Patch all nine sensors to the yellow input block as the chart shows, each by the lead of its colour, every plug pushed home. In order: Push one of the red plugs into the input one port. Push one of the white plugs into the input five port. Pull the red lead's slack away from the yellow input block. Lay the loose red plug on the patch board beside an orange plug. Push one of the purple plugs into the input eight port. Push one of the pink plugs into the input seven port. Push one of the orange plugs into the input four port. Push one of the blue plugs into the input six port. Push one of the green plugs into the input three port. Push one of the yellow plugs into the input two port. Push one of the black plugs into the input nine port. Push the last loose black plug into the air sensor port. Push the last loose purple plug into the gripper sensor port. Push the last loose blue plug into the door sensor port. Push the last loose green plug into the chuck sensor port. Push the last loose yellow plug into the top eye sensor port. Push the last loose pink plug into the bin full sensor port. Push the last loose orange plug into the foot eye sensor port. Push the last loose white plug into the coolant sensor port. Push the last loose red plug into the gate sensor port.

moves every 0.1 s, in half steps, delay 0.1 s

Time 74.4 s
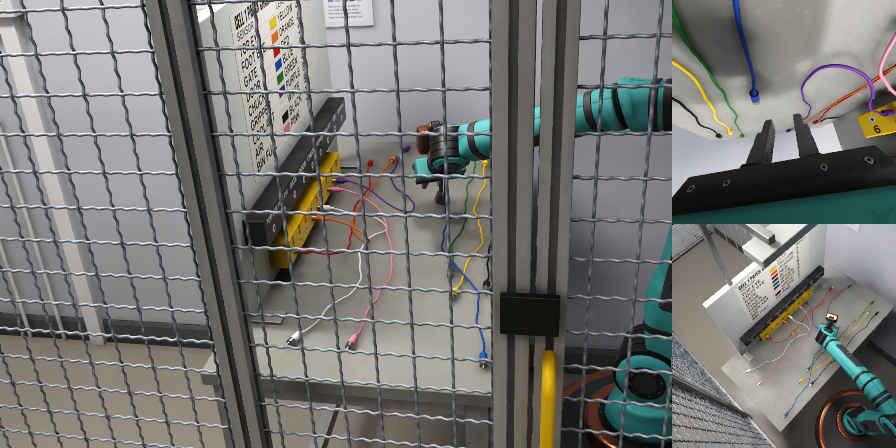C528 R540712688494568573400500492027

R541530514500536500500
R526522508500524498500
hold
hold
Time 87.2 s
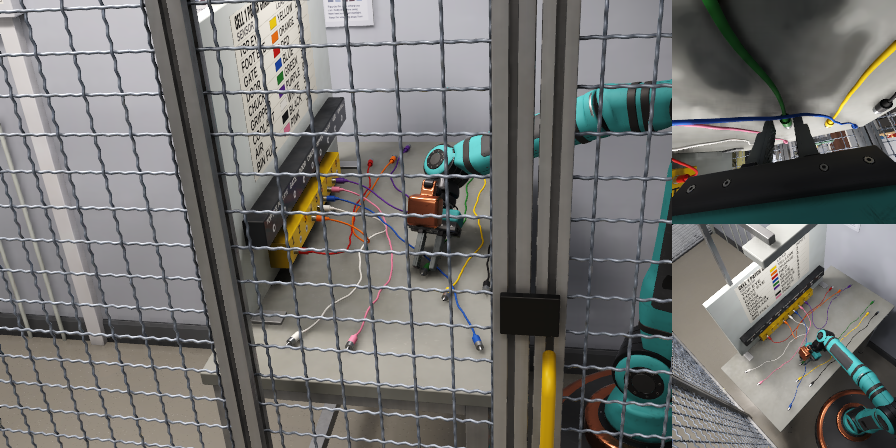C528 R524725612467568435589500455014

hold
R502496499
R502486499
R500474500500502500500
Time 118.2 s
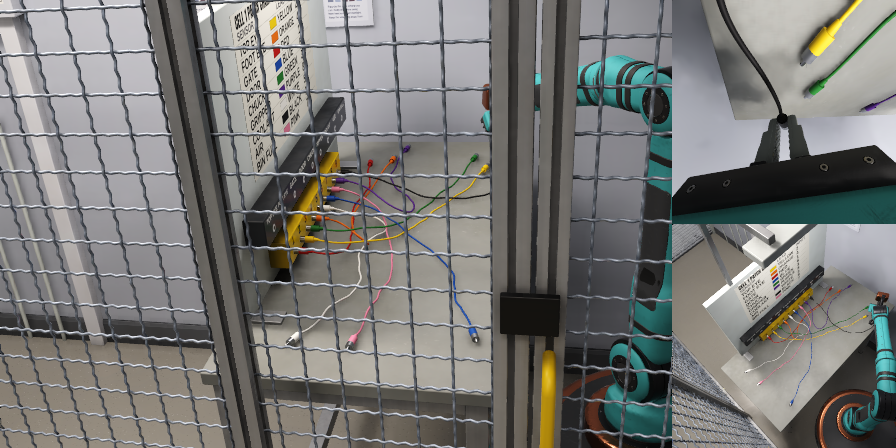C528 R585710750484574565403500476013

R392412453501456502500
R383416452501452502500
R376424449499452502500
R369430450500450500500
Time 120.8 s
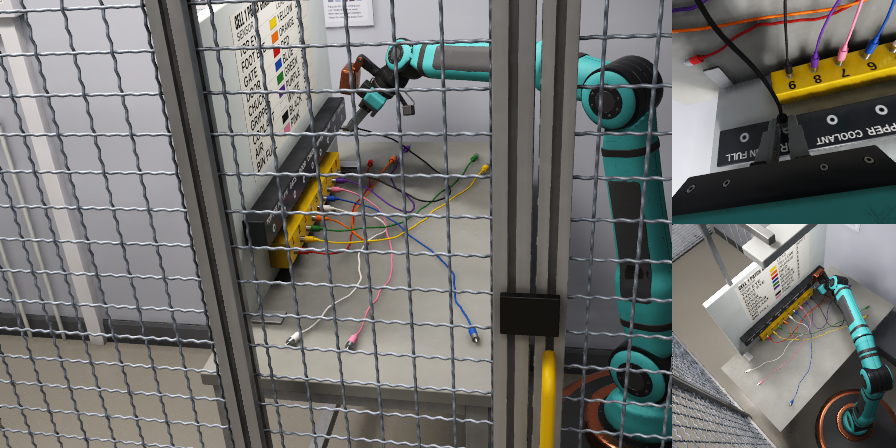C528 R491684722435574516476500403013

R479498505
R478496503
R480498503500500502500
R480498503
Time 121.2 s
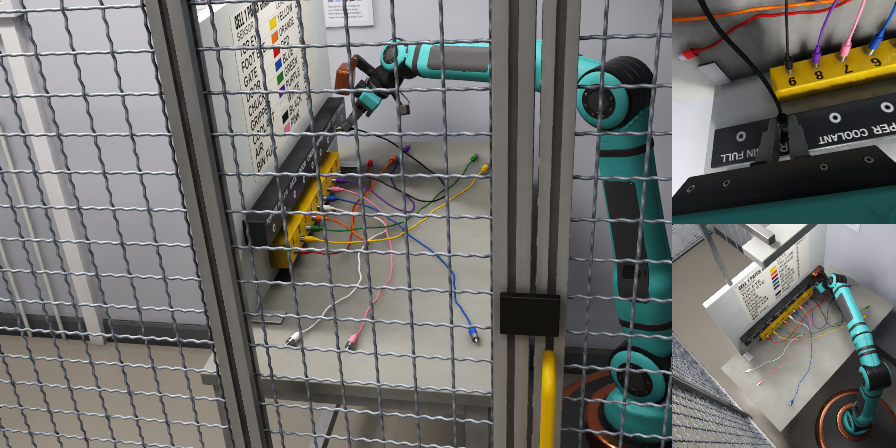C528 R488684723435575515477500403013

R481498505501500504500
R481498505
R486498503
R496498499
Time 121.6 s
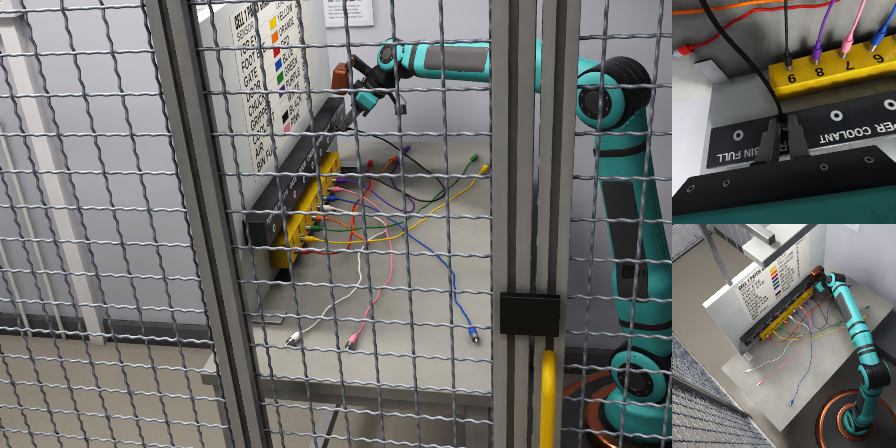C528 R486684724435575515477499403013

R503496497502502501500
hold
R503496497500500500500
hold
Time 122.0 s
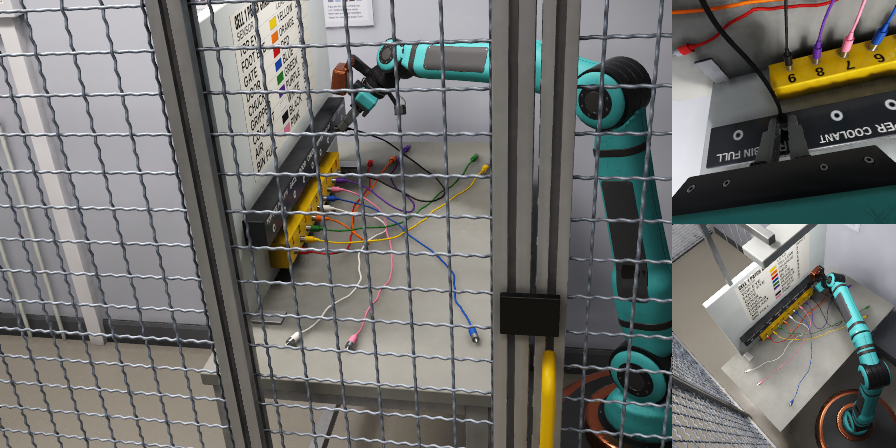C528 R486684724435574516477500403013

hold
hold
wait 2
R501496498500500500514
hold
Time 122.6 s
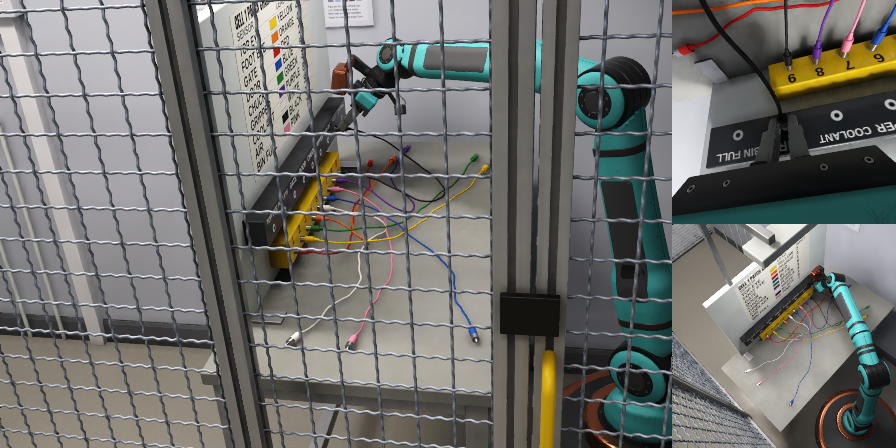C528 R486684724435575515477500403013

R507486496
R514476497
R527466502500508500500
R542464511500520500500
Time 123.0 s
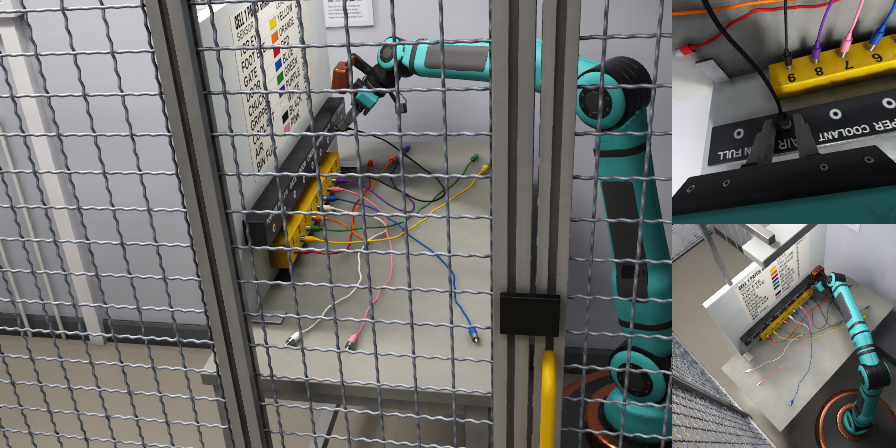C528 R487683723435575515477500403027

R553468522500532500500
R562472531500540500500
R569480538502546499500
R573488544502550499500
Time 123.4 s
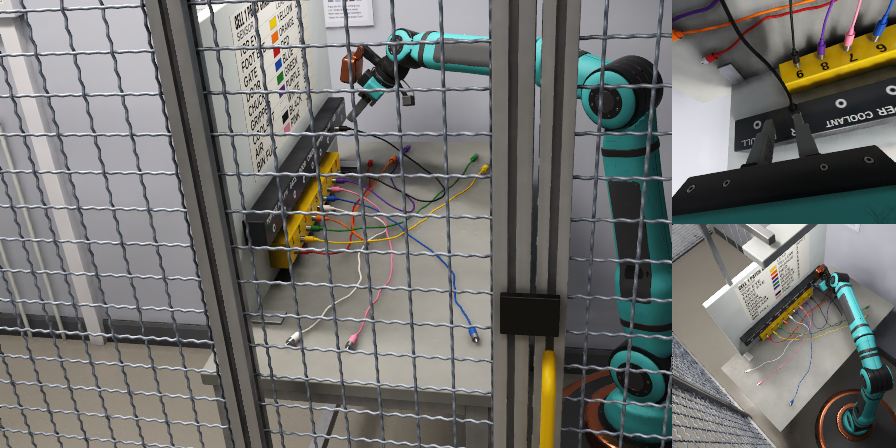C528 R495678726438575524464499407027

R574496549502552499500
R575504552502552499500
R572512556502552499500
R569516558500552500500
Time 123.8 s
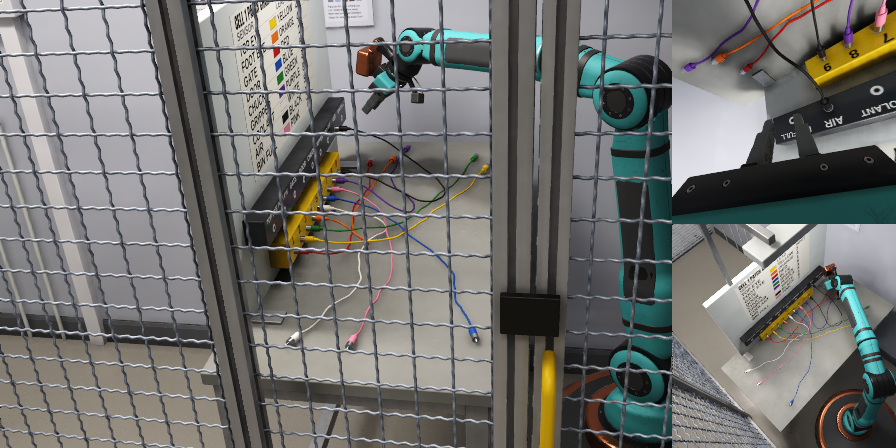C528 R506677734447575540439500420027

R564522558500552500500
R560526556503552500500
R554530557503552500500
R548534556503552500500
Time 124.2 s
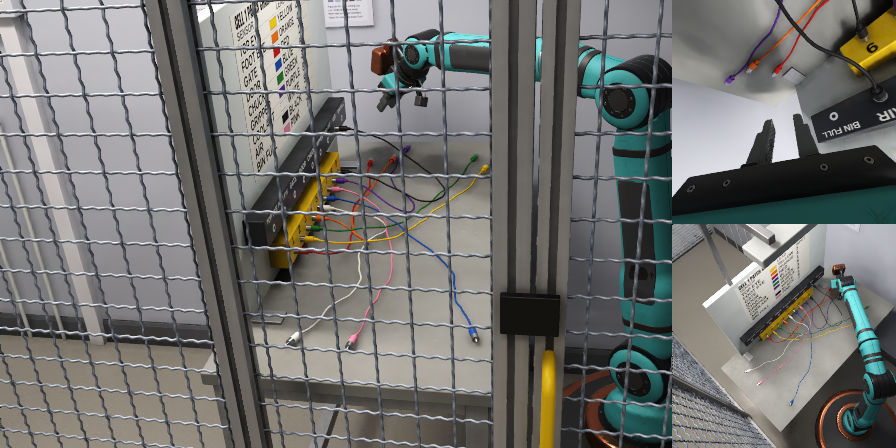C528 R518681745462575555417499444027

R545540557501552498500
R539546558501552498500
R535552559501552498500
R531556560501552498500
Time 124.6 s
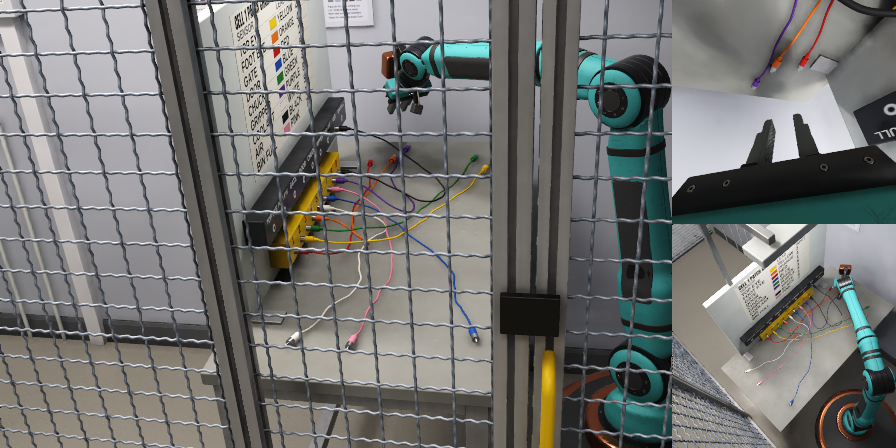C528 R525688754479575563405499469027

R526564562501554498500
R522568562500554498500
R516574563502552498500
R512576561502552500500
